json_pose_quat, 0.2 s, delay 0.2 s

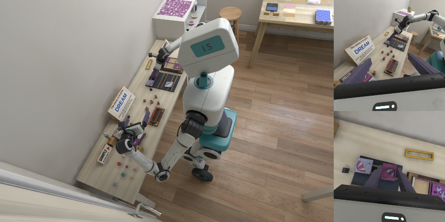R 559 -255 31, 45 7 -89, 15 -99 0, 51. L 378 251 256, 30 -83 -47, -82 -47 31, 128. Base. Camera -103 641 1181, 30 -44 -85, -91 -39 -12
{"right": {"position": [0.559, -0.255, 0.031], "rotation": [0.019, -0.969, -0.072, -0.236], "gripper": 0.051}, "left": {"position": [0.378, 0.251, 0.256], "rotation": [0.367, 0.778, -0.358, 0.362], "gripper": 0.128}, "base": [0.000, 0.000, 0.000]}

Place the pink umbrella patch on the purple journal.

{"right": {"position": [0.558, -0.256, 0.035], "gripper": 0.045}}
